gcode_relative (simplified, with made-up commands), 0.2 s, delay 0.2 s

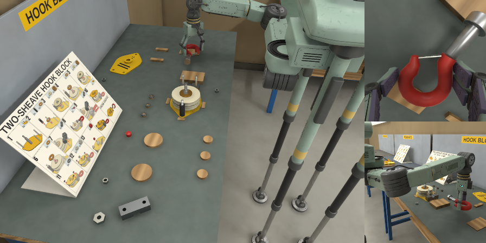R 600 -348 911, 0 -1 -100, 80 60 0, 88. Base. Camera 421 901 1603, 13 -72 -68, -98 -18 0

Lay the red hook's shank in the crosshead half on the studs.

G91 G1 X-8.9 Y42.4 Z13.5 A0.0 B0.0 C0.0 S72.1
